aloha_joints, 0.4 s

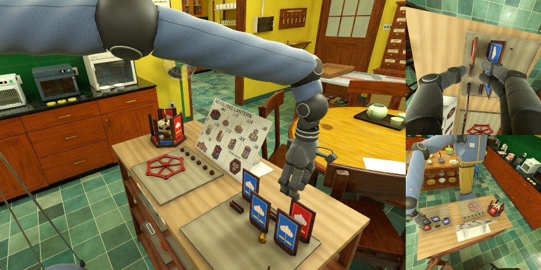R joints 91 47 -124 39 -69 25 -96, 863 -792 190, -2 0 -100, -100 -5 2, 26, tips 0 -25 177, 15 24 178, -15 24 178. Torso joints 907. Base. Camera 306 -1089 679, 52 72 -45, 80 -60 -5
[1.582, 0.816, -2.161, 0.680, -1.199, 0.441, -1.681, 0.17, 0.000, -0.025, 0.177, 0.015, 0.024, 0.178, -0.015, 0.024, 0.178, 0.907, 0.000, 0.000, 0.000]

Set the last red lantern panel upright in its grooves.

[1.550, 0.787, -2.173, 0.558, -1.203, 0.489, -1.684, 0.17, 0.000, -0.025, 0.177, 0.015, 0.023, 0.178, -0.015, 0.023, 0.178, 0.907, 0.000, 0.000, -0.001]
